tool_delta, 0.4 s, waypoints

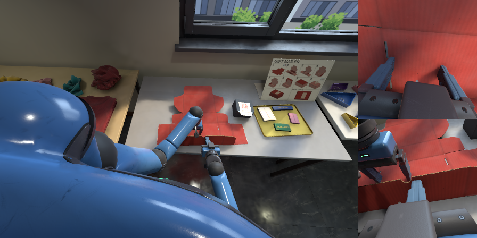R 173 773 337, -1 47 88, 100 1 0, 0. L 92 821 419, 0 100 1, 99 0 -10, 93. Base. Camera 1596, 0 84 54, 100 0 0

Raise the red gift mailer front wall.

R483500477500500500501 L498499513500500501501 B500500500
